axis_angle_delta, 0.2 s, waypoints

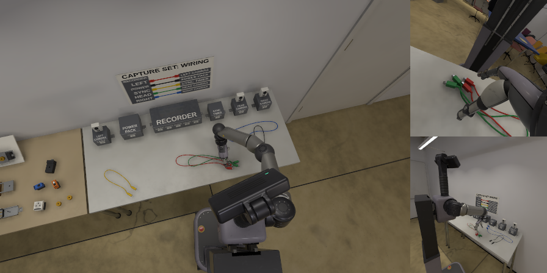R 426 -22 75, -1 -32 -95, -99 13 -4, 81, tips 13 -11 103, 20 86 105, 6 90 105, -9 34 56. Base. Camera -25 154 1514, 37 -3 -93, -5 -100 1

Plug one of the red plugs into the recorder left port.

position: -0.5 0.1 0.4; rotation: -0.01 1.00 0.02 2.2; thumb: 0.0 0.0 0.0; index: 0.0 0.3 -0.1; middle: 0.0 0.0 0.0; ring: 0.0 0.0 0.0
